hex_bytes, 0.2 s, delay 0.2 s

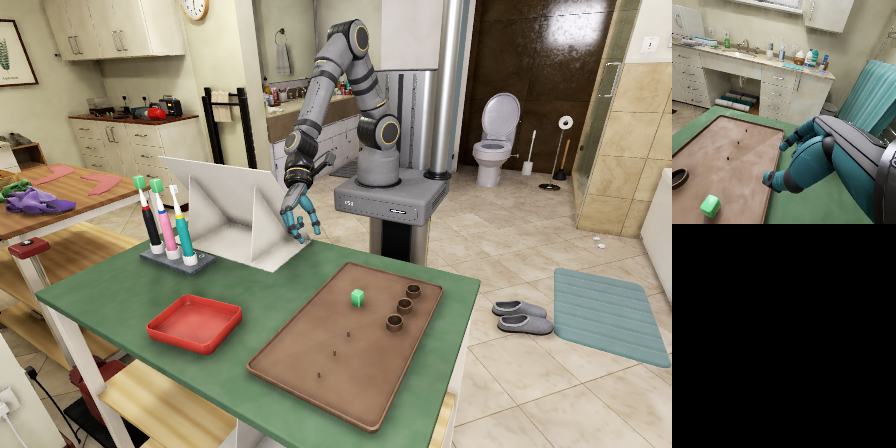R -71 336 656, 42 83 -37, -66 0 -75, 21, tips 12 16 104, 13 62 105, 6 37 62. Base. Camera 507, -2 43 90, 100 4 0

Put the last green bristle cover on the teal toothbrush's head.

7DE7859EF8198047E5BC2800800800800800800800800800800800800
